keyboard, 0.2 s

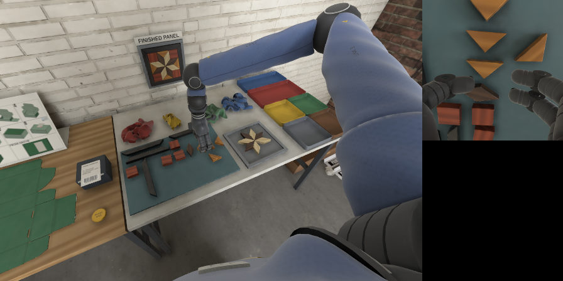R -54 669 579, 1 100 0, 42 0 -91, 48, tips 0 -36 159, 15 35 160, -15 35 160. Camera 1541, 0 74 67, 100 0 0

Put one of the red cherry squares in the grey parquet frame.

> a52 f4 s15
